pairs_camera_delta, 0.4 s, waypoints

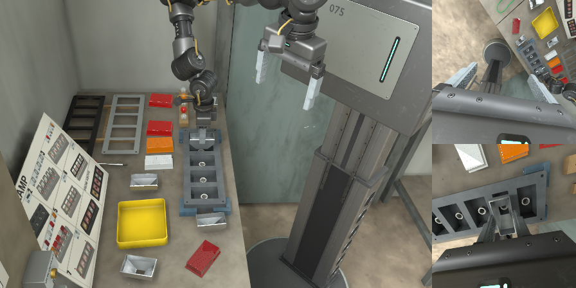R -49 -28 1351, -5 75 66, -7 -66 74, 37. L 136 -109 781, -6 75 66, -70 -50 51, 110. Base. Camera 967, 6 -75 -66

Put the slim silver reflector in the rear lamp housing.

R: position x=-3 y=+25 z=+23 rotation rx=-0.2 ry=+0.1 rz=+0.7 grip=-6 | L: position x=+0 y=+0 z=+0 | base forward=+0 left=+0 turn_left=+0.0
